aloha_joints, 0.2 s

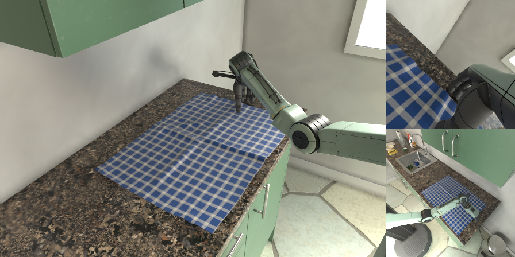R joints -66 60 56 -30 -92 48, 481 675 20, 0 0 -100, 98 17 0, 68, tips 19 13 149, 27 99 150, 5 100 150, -17 100 145. Torso joints 503. Camera -571 223 681, 68 46 -57, 54 -84 -3
[-1.153, 1.044, 0.973, -0.526, -1.613, 0.846, 0.59, 0.019, 0.013, 0.149, 0.027, 0.099, 0.150, 0.005, 0.100, 0.150, -0.017, 0.100, 0.145, 0.503]

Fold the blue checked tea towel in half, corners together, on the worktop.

[-1.154, 1.042, 0.969, -0.533, -1.604, 0.849, 0.59, 0.020, 0.012, 0.149, 0.027, 0.100, 0.150, 0.005, 0.099, 0.150, -0.017, 0.099, 0.145, 0.503]
